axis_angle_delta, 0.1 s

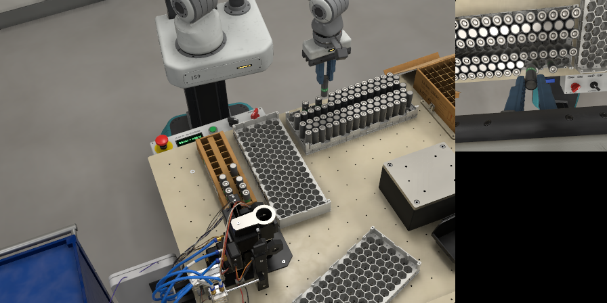R 461 273 156, 0 0 -100, 14 -99 0, 17. Camera 1484 -107 1144, -65 6 -76, 21 97 -9

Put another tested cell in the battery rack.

position: 0.1 0.3 -0.9; rotation: 0.99 -0.15 -0.07 0.2; gripper: 0.0
